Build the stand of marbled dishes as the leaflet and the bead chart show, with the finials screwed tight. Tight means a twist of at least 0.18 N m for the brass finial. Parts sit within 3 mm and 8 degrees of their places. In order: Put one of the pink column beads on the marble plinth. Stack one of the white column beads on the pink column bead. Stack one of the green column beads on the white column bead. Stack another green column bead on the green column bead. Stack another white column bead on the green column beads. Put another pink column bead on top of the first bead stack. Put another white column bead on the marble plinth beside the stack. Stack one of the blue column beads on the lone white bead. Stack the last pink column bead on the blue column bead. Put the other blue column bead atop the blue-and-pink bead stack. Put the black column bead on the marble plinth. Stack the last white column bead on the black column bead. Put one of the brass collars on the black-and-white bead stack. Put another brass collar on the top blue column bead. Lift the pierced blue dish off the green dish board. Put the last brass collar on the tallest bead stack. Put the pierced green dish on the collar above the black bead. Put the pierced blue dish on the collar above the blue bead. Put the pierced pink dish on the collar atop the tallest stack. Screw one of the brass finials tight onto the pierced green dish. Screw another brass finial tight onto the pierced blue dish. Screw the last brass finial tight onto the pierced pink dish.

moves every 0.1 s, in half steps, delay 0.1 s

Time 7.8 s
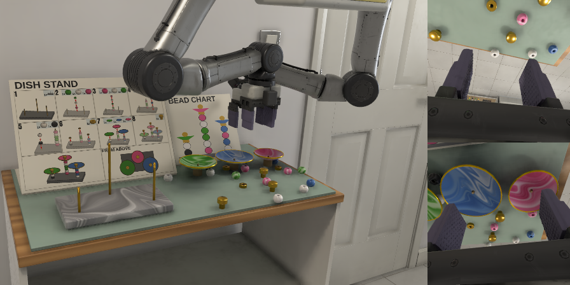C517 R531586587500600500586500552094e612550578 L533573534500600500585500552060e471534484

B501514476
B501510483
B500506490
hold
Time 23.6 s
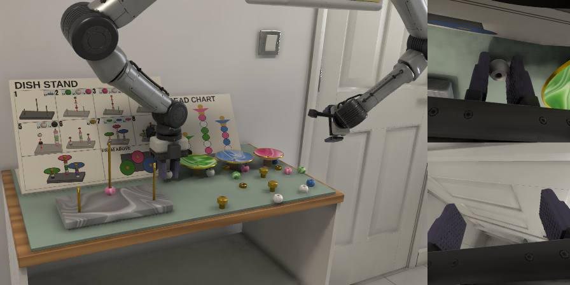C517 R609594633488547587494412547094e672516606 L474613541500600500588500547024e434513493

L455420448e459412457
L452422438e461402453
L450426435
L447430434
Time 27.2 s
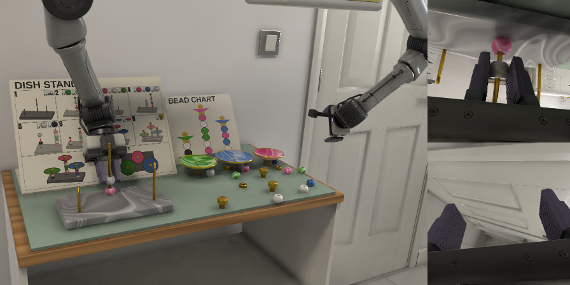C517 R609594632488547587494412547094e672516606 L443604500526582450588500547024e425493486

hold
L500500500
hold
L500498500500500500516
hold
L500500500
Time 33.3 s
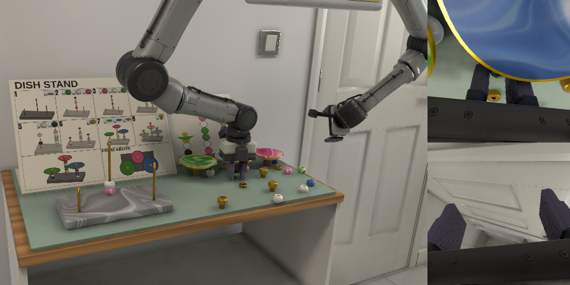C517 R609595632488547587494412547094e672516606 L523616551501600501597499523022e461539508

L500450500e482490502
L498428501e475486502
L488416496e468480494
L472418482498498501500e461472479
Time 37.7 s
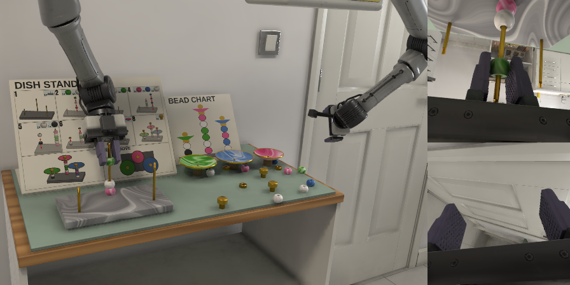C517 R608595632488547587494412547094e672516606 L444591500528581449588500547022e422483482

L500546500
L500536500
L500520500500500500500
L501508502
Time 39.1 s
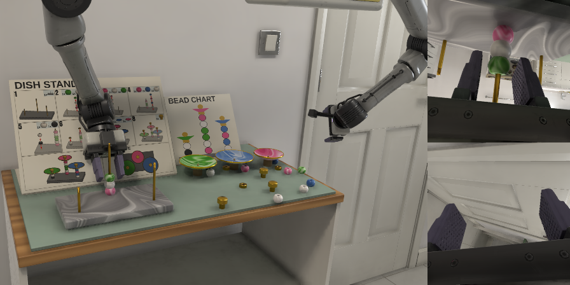C517 R609595632488547587494412547094e672516606 L444600500529579446588500547040e424492486

L500472500
L500442500
L502416499
L502394499
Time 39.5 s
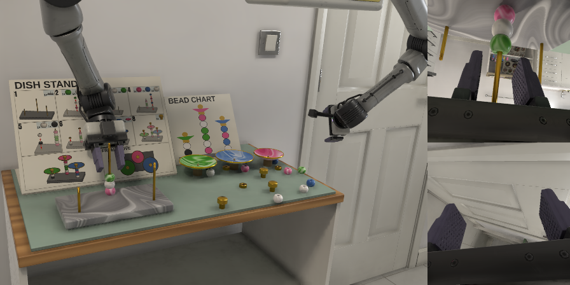C517 R609594633488547587494412547094e672516606 L444592500528579446588500547040e423487484

L503388501500500500494
L520412513503500501500
L545444526506500501500
L573486541509500504504
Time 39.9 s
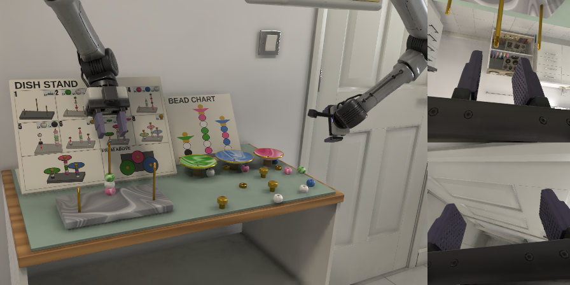C517 R608595632488547587494412547094e672516606 L447572501528581447588500547037e420470479

L588516551511498507500
L602532554513498506500
L605532555513500506500
L604528553513500506500
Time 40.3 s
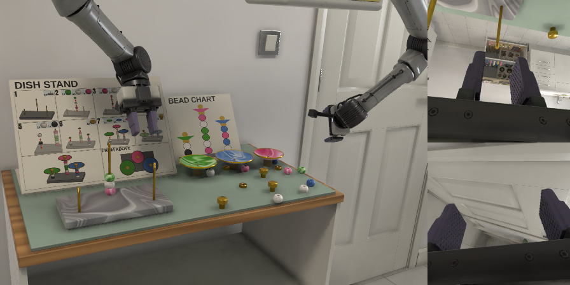C517 R609595633488547587494412547094e672516606 L465575511524586455588500547034e421478481

L602526554513500506500
L600526553513500506500e530594540
L598528554513500506500e535594544
L598526554513500506500
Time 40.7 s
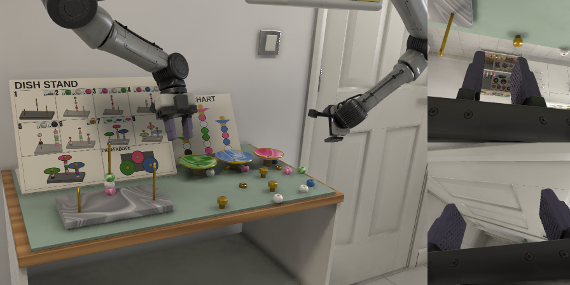C517 R609595632488547587494412547094e672516606 L486581523520591463588500547034e426497488

L598526552513500506500
L600528553513500506500
L600530553511500507500
L602526554511500507500
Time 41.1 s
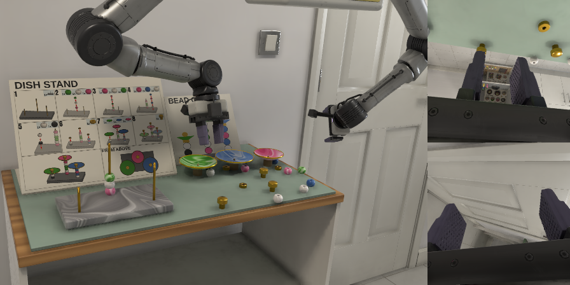C517 R608595632488547587494412547094e672516606 L507586534516594471588500547034e437517497

L601524555513500506500e579576554
L601524555513500506500e583568557
L599528556513500506500e588562553
L601528552513500506500e593556550
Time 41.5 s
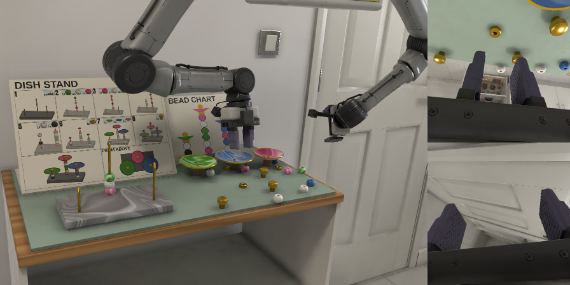C517 R608595633488547587494412547094e672516606 L528592545511597479588500547034e454534508

L602528549513500506500e595548549
L600526551513500506500e596540548
L598528552513500506500e596532548
L597528553513500506500e599526549
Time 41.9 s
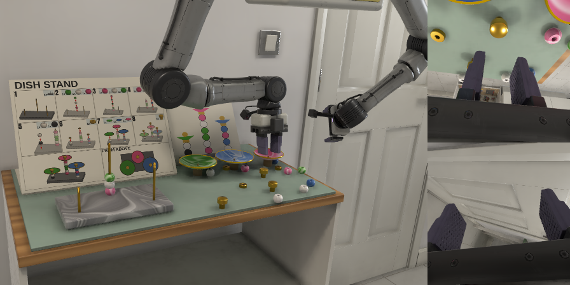C517 R609595632488547587494412547094e672516606 L549598556506599488588500547034e474544519

L595528554513500506500e598518547
L591526551513500506500e594510545
L581524546510500505500e585504541
L559516534508500505500
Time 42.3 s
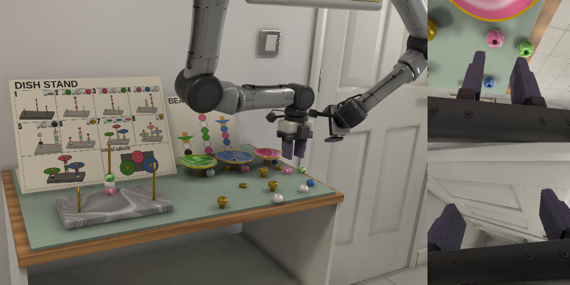C517 R609594633488547587494412547094e672516606 L568604567502600497588500547034e494548529

L539510521506500501500
L517504508
hold
hold
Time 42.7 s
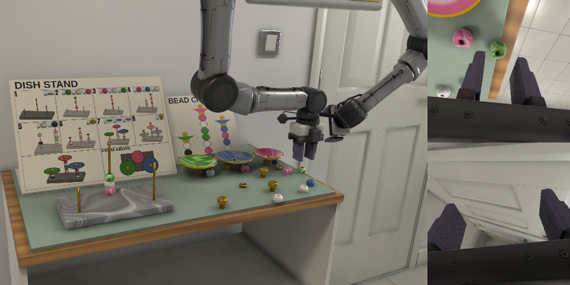C517 R609595632488547587494412547094e672516606 L575606571500600500588500547034e504549533

L499510498
L501520497
L501536497
L500544500
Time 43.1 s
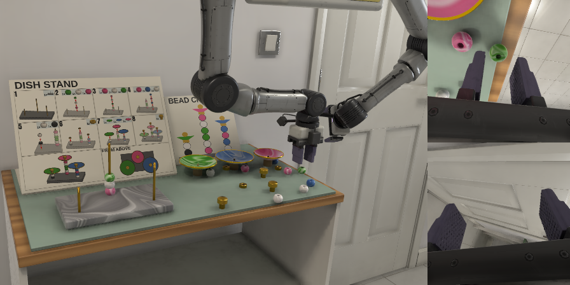C517 R609595632488547587494412547094e672516606 L575609571501600500588499547034e504549533

L499540498
L499526498
L500514500
hold
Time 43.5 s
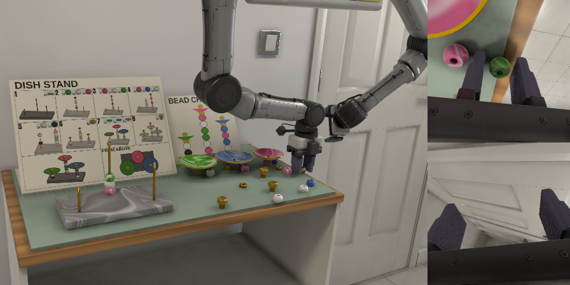C517 R609595632488547587494412547094e672516606 L575616570501600500588499547034e506549532

L500500500
L499498498501500502466
hold
hold
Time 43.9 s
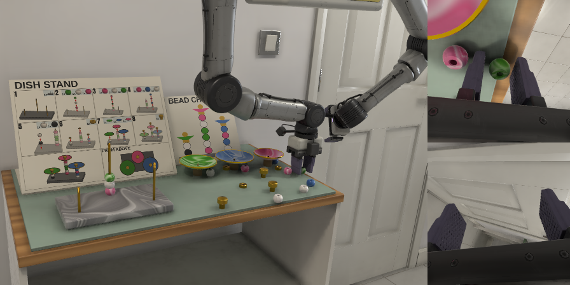C517 R609595632488547587494412547094e672516606 L575616570500600501588500547034e506549532

hold
hold
hold
hold
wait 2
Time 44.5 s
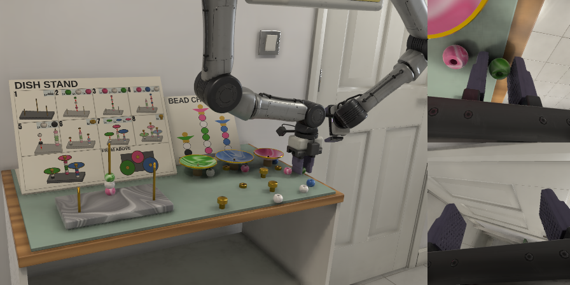C517 R609595632488547587494412547094e672516606 L575616570500600501588500547025e506549532

hold
L500498500
L500488500
L497474499e486500504
L480458491e466500498
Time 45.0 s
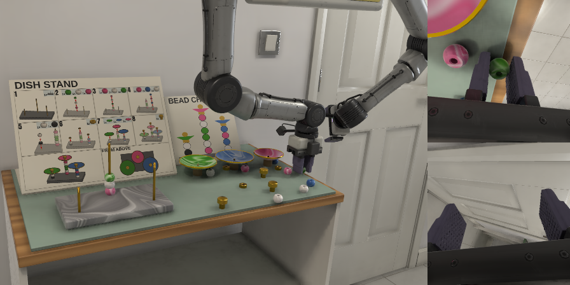C517 R609595632488547587494412547094e672516606 L575615570500600501588500547024e506549532

L457450480
L431458461
L412468449
L401474444e397486449
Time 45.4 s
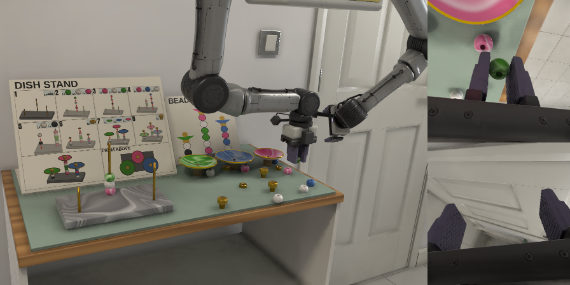C517 R609595633488547587494412547094e672516606 L567606566500600501588499547024e496549529

L397476444e394478451
L395478445e396472447
L395478445e398464443
L396480447e401456444
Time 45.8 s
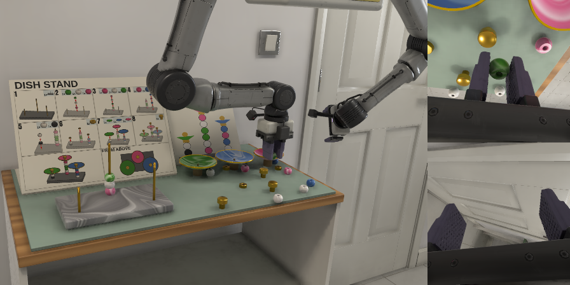C517 R609595633488547587494412547094e672516606 L547600555500600501588499547024e474545518

L397480449e405450446
L399478448e408442444
L402474448e413434444
L402472448e416426444
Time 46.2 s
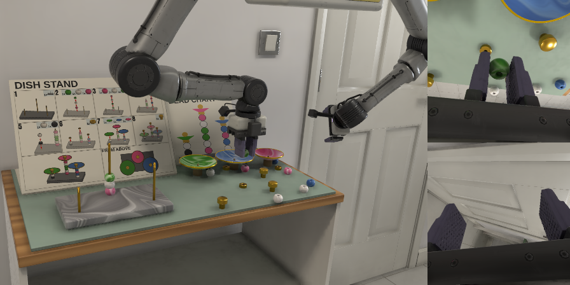C517 R609595632488547587494412547094e672516606 L525596544500600501588500547024e455535507

L400472449e418418445
L398474446e423406445
L398474446e430398445
L398472443e437392445
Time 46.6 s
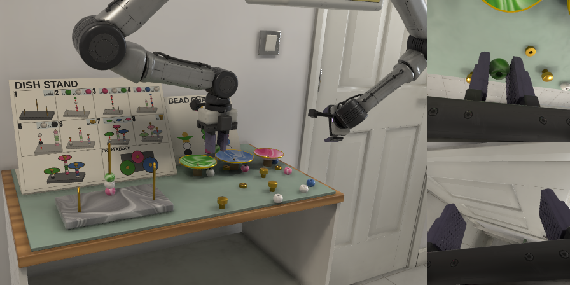C517 R609594632488547587494412547094e672516606 L504590533500600501588500547024e438517495

L399472445
L399472445
L399474448
L397472449
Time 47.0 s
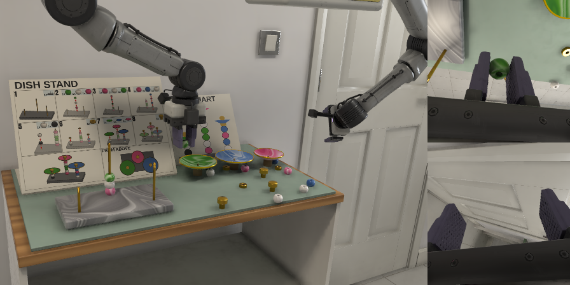C517 R609595632488547587494412547094e672516606 L483584522500600501588500547024e426494484

L395470450
L397470449
L400474449
L405476451
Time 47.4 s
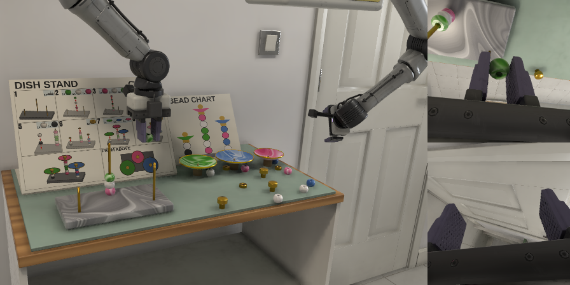C517 R608595632488547587494412547094e672516606 L462578511500600501588500547024e422470476

L416480456
L439486467
L462492481
L483496492
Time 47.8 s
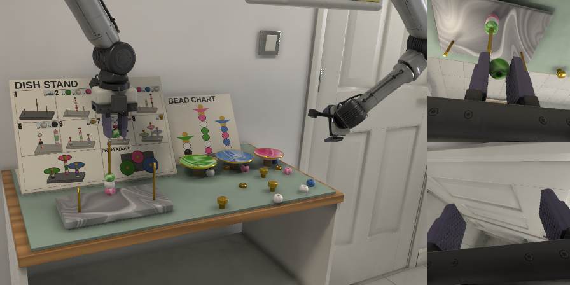C517 R608595632488547587494412547094e672516606 L445574502500600501588500547024e422455473

hold
hold
hold
L502512499
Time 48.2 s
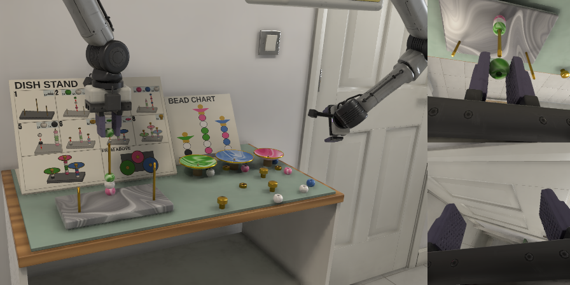C517 R609595632488547587494412547094e672516606 L443573501500600501588500547024e422453473

L503524501
L504534500
L502534499499500498500
L499532498493500497500
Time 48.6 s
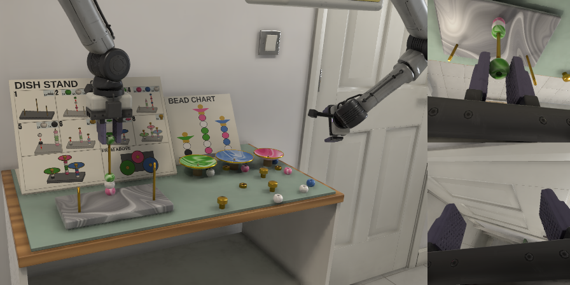C517 R609595633488547587494412547094e672516606 L443579501500600501588500547024e422457474

L500532500487500494500
L500530500478500490500
L499526498469500484500
L501522497465500482500
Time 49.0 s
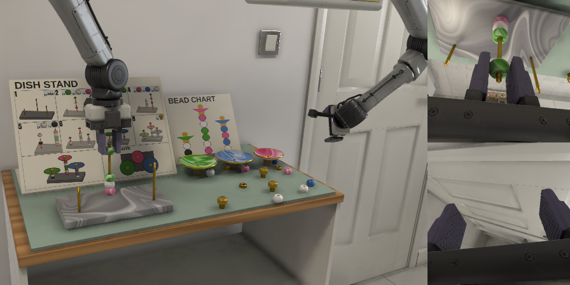C517 R609595632488547587494412547094e672516606 L443585501506599489588500547024e421465475

L502522496464500480500
L501522497464500480500
L502522499465500482500
L502522499469500484500
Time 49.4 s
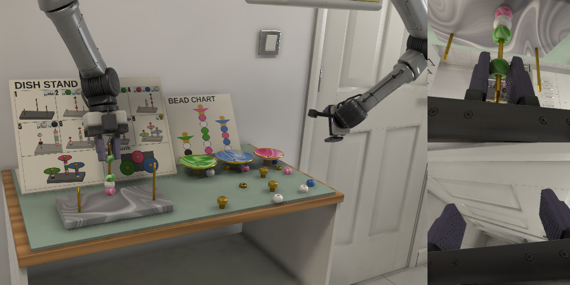C517 R609595633488547587494412547094e672516606 L443590500519591464588500547024e421475479

L501524497473500486500e501548532
L500528500483500492500
L500528500
L501520497
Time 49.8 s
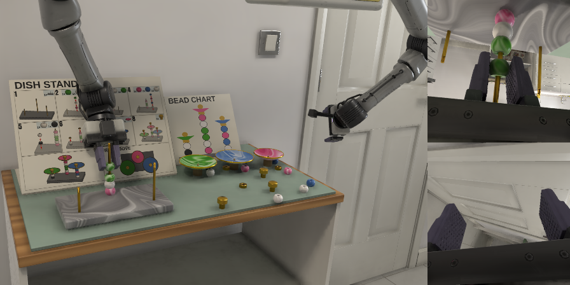C517 R609594633488547587494412547094e672516606 L443595500527582450588500547024e421484485

L500508500500500500500
hold
L500500500
L500500500500500500516
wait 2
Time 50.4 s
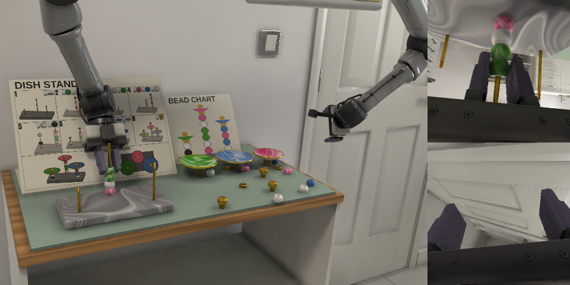C517 R609595632488547587494412547094e672516606 L443597500527582450588500547024e422487486

hold
hold
hold
L500498500
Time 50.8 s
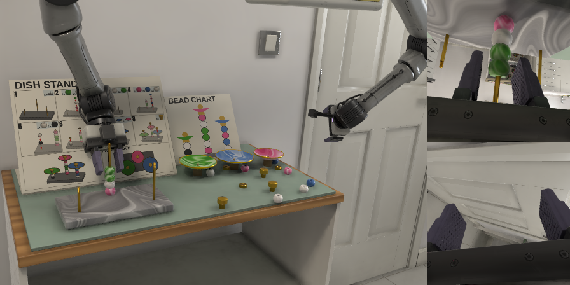C517 R609595632488547587494412547094e672516606 L443597500527582450588500547040e422487486

L500488500
L500472500
L498444501
L498422501
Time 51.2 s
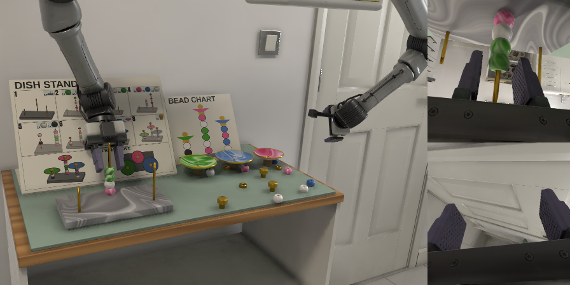C517 R609595633488547587494412547094e672516606 L443594500527582450588500547040e422484485

L496402500
L503400501500500500504
L525428503504500502500
L553468505507500503500
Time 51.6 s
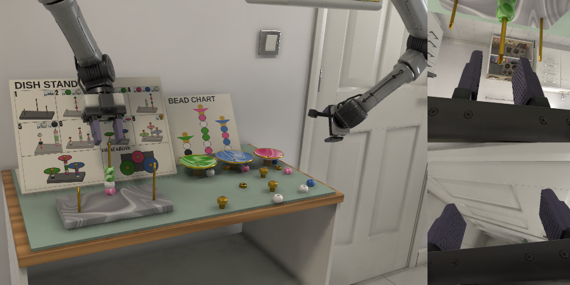C517 R608595632488547587494412547094e672516606 L443575501526583450588500547040e420470480

L581506508511500503500
L595528512513500506497
L606536511514500508500
L608536515516500507500
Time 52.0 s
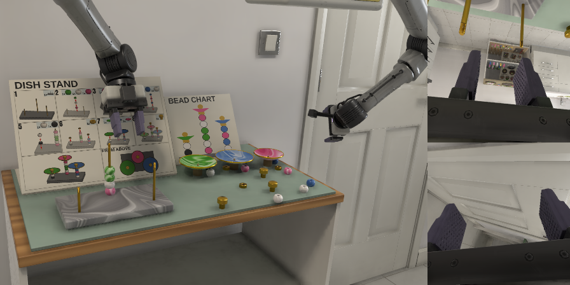C517 R608595632488547587494412547094e672516606 L458574502523587456588500547044e420470479

L606536514516498507500
L604536515517498508500
L606538514517500508500e526590519
L607538513514500508500e534598521
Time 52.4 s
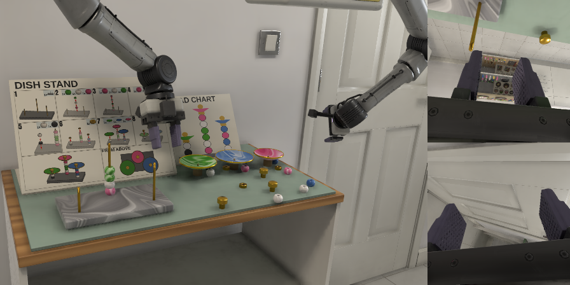C517 R608595632488547587494412547094e672516606 L480582505518592466588500547041e423486482

L606538514514500508500e546600516
L603536511517500508500e556598510
L605536512517500508500
L604538515514500508500
